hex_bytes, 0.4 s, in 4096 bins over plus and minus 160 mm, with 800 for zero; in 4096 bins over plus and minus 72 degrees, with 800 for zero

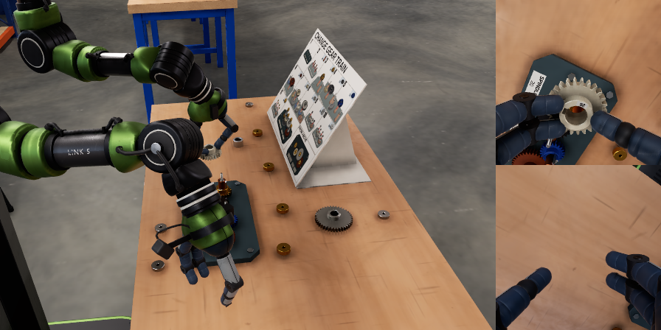R -69 568 551, 0 100 0, -67 0 74, 52, tips 0 -35 145, 12 34 147, -12 34 147. L -99 584 988, 0 100 0, 88 0 48, 21, tips 0 19 128, 12 -21 131, -12 -18 130. Base. Camera 698, -1 53 85, 100 2 0

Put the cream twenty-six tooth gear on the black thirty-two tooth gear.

80080080080080080094980080080080080080080080080060B7537EA8087FD7F1F40800800800800800800800800800800800800
